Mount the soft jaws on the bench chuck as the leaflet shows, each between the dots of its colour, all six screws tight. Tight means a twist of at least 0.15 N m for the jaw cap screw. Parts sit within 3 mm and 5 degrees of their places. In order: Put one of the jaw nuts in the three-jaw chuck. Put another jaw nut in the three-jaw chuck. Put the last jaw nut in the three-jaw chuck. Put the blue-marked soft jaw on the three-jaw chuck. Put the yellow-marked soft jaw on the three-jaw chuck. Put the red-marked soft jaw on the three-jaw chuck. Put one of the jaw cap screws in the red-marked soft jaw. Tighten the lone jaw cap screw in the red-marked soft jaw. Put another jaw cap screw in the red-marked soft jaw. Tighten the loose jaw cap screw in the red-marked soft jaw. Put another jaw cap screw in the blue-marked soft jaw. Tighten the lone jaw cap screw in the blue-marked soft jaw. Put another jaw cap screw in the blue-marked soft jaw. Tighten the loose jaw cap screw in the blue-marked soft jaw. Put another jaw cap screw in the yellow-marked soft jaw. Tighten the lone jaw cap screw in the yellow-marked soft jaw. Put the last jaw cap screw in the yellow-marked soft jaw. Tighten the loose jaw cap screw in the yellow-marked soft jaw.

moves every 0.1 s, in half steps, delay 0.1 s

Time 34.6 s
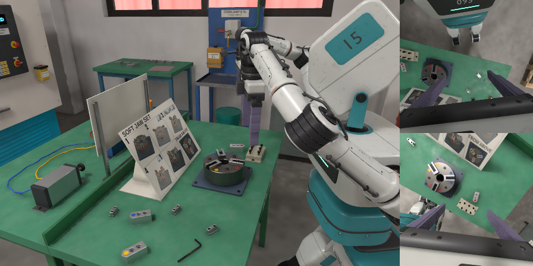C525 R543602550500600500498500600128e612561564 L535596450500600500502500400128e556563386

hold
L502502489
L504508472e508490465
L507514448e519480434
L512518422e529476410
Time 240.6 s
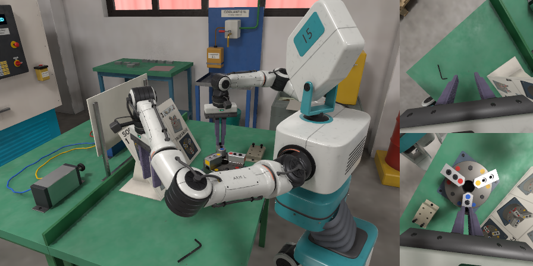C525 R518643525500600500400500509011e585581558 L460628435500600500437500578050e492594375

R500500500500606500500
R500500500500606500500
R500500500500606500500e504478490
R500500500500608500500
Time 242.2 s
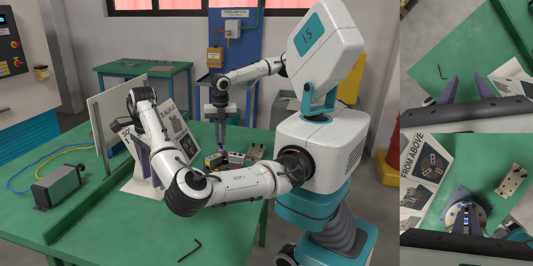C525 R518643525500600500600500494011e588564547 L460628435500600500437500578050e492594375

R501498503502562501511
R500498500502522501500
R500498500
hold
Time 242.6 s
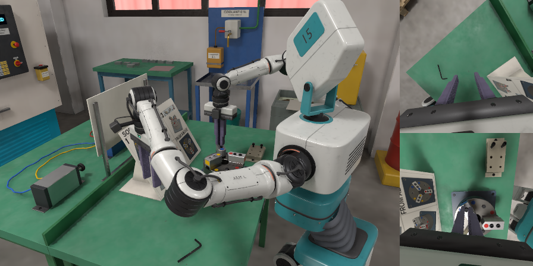C525 R518643525500600500585500448017e589561545 L460628435500600500437500578050e492594375

hold
R500500500500492500500
R500500500500454500500
R500500500500412500500
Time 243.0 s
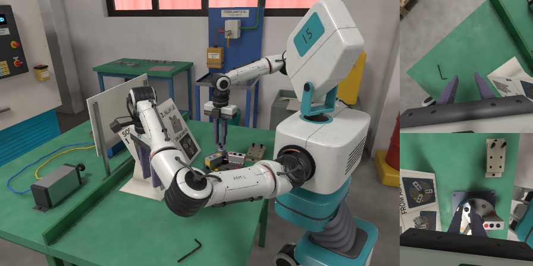C525 R518642525500600500587500450022e589561545 L460628435500600500437500578050e492594375

R502502501500394500500e496526526
R502502501500390500500
R501500498500390500500e494524520
R500500500501390498500
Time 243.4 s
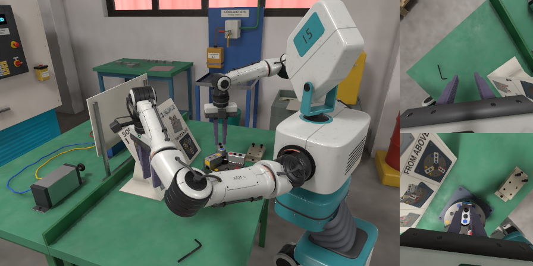C525 R518642525500600500598500521022e588567550 L460628435500600500437500578050e492594375

R500500500500390500500e493524515
R500500500500390500500
R500500500500390500500e494522513
R499500502500390500500
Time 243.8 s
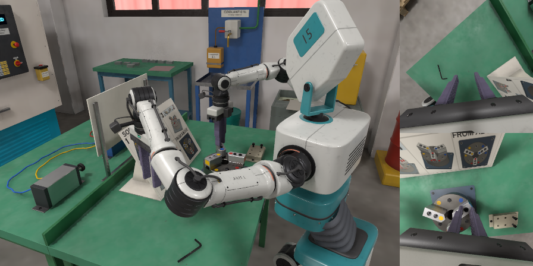C525 R518642525500600500550500586022e587572554 L460628435500600500437500578050e492594375

R499500502500390500500
R500500500500390500500e495520508
R500500500500390500500
R500500500500390500500e496518507
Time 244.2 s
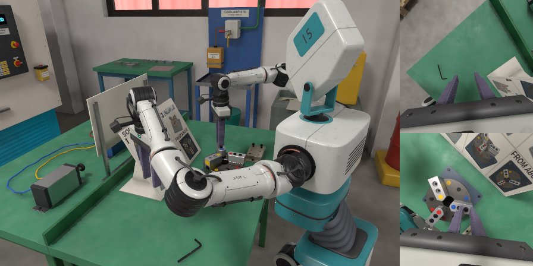C525 R518642525500600500470500595022e586577557 L460628435500600500437500578050e492594375

R500502500500390500500
R500500500502390501500e494516506
R500500500502390501500
R500500500500390500500e495516504
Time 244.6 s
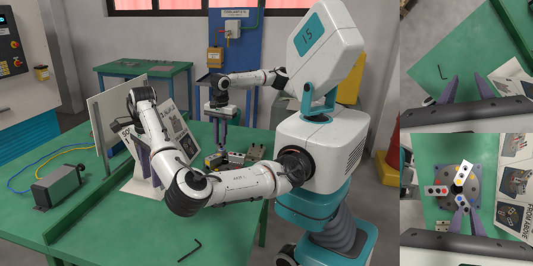C525 R518642525500600500405500532022e585582559 L460628435500600500437500578050e492593375

R500502500500390500500
R500500500500390500500e495516504
R500500500500390500500
R500500500500390500500e496512502
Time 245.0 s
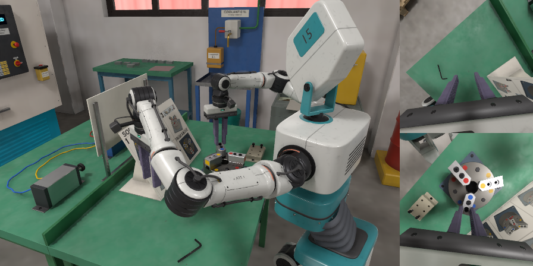C525 R518642525500600500408500461022e584585559 L460628435500600500437500578050e492594375

R500500500500390500500
R498500499500394500500
R500500500500410500500e497510501
R500500500500432500500
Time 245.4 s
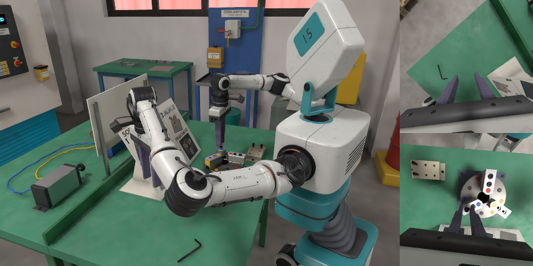C525 R518642525500600500466500406022e583589560 L460628435500600500437500578050e492594375

R500500500500462500500
hold
hold
R501500498500502500478
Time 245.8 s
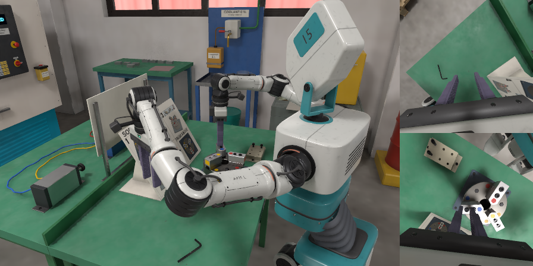C525 R518642525500600500498500400022e583590560 L460628435500600500437500578050e492594375

hold
R500500500500500500500
hold
hold
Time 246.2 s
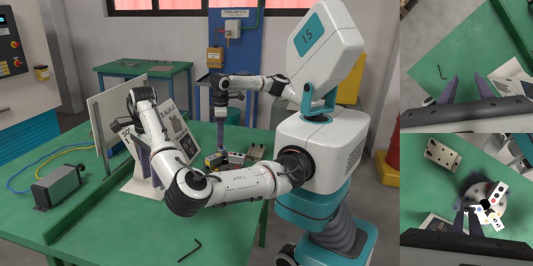C525 R518642525500600500498500400011e583590560 L460628435500600500437500578050e492594375

hold
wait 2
R500500500500544500500
R500500500500590500500e506484499
R500500500500606500500
